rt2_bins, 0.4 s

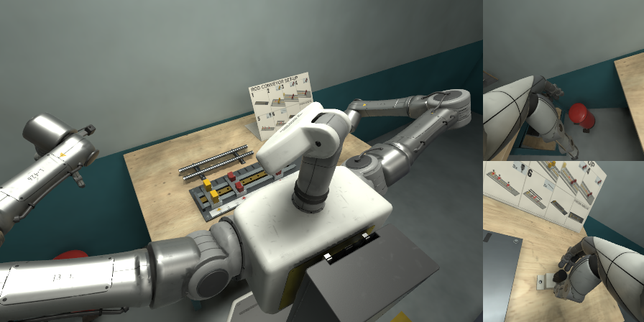R 515 -563 58, 0 0 -100, 91 -42 0, 37, tips 14 24 134, 25 76 136, 7 78 135, -11 43 71. L 526 511 299, 0 0 -100, -82 -57 0, 104, tips 9 10 133, 25 -112 135, 7 -113 135, -11 -113 131. Base. Camera -172 264 815, 67 -33 -66, -44 -90 -1

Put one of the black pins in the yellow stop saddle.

0 128 128 128 128 128 128 191 129 128 129 128 125 129 128 125 129 128 127 130 128 128 128 128 128 128 0 128 128 128 128 128 128 128 128 128 128 128 128 128 128 128
